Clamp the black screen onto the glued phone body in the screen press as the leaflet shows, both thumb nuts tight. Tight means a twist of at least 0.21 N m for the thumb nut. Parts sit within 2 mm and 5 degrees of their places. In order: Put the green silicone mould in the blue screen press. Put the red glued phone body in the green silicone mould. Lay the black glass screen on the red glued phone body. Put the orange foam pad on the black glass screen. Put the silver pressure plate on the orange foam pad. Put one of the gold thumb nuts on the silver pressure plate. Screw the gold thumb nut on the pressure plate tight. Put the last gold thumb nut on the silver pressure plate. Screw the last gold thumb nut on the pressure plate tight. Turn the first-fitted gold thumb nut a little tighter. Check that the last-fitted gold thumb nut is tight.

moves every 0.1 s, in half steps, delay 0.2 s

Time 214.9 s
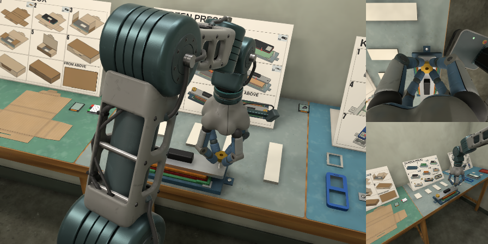C537 R525642406500600500412500453023t500479656i521500656m500520656r479500656e492549349

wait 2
R498504500i488501494r512501494
R498506500i488501494r512501494
R498508500i488501494r512501494
R498506500i488501494r512501494
R498504500i488501494r512501494
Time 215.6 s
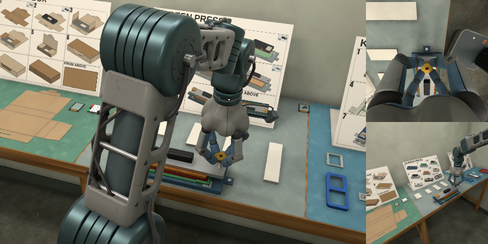C537 R525643406500600500412500453023t500479656i521500656m500520656r479500656e492549349

R498504500i488501494r512501494
Ri488501494r512501494
R500502500i488501494m500491495r512501494
R500504500i488501494r512501494
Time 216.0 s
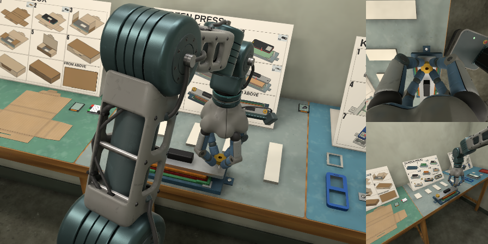C537 R524644406500600500412500453023t500479656i521500656m500520656r479500656e492549349

R500506500i488501494r512501494
Ri488501494r512501494
Ri488501494r512501494
Ri488501494r512501494
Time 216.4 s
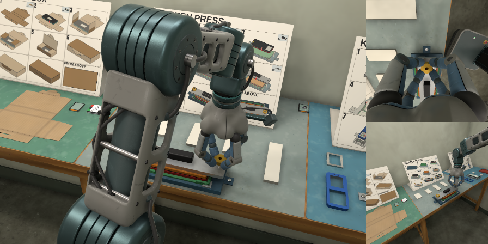C537 R525645406500600500412500453023t500478656i521500656m500520656r479500656e492549350

Ri488501494r512501494
Ri488501494m500491496r512501494
Ri488501494r512501494
Ri488501494r512501494
Ri488501494r512502494
Ri488502494r512502494
Ri488502494r512502494
R500502500i488502494r512502494
R500504500i488502494r512502494
R498506500i488502494r512502494
R498506500i488502494r512502494
R500504500i488502494r512502494
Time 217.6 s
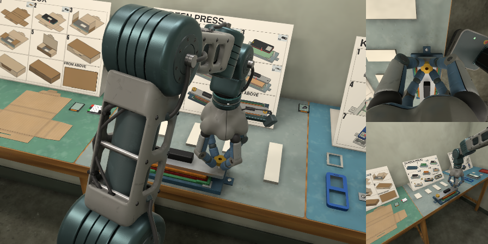C537 R525646406500600500412500453023t500478656i521500656m500520656r479500656e492550350

R500504500i488502494r512502494
R500504500i488502494r512502494
Ri488502494r512502494
Ri488502494r512502494
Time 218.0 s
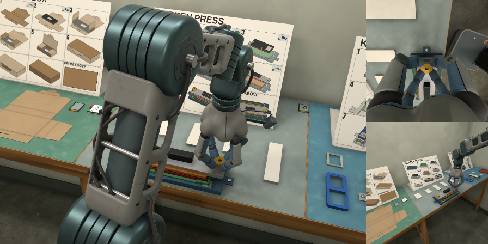C537 R525647406500600500412500453023t500478656i521500656m500520656r479500656e492550350

Ri488502494r512502494
Ri488502494r512502494
Ri488502494r512502494
R500502500i488502494r512502494
Ri488502494r512502494
Ri488502494r512502494
Ri488502494r512502494
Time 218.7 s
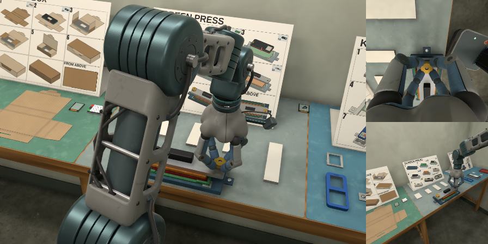C537 R525647406500600500412500453023t500478656i521500656m500520656r479500656e492550350

Ri488502494r512502494
Ri488502494r512502494
R498502500i488502494r512502494
Ri488502494r512502494
Ri488502494r511502494
Ri488502494r511502494
Ri488502494r511502495
Ri488502494r512502495
Ri488502494r512502495
Ri488502494r512502495
Ri488502494r512502494
Ri488502494r512502494
Ri488502494r512502494
R498504500500502500500i488502494r511502495
R498504500500536500500i488502494r511502495
R498502500500580500500i488502494r511502495
R498502500500602502500i488502494r511502494
R498502500500608502500i488502494r511502494
